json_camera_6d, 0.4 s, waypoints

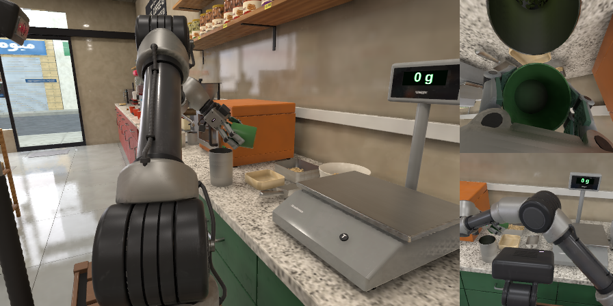R 37 -57 1015, 73 66 19, 21 -48 85, 81. Camera 1255, -1 -97 -25
{"arm": {"position": [0.037, -0.057, 1.015], "rotation": [-0.649, 0.580, 0.493, 0.213, -0.484, 0.849], "gripper": 0.081}}

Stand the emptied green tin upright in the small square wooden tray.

{"arm": {"position": [0.067, -0.051, 1.015], "rotation": [-0.809, 0.209, 0.550, 0.428, -0.433, 0.794], "gripper": 0.072}}
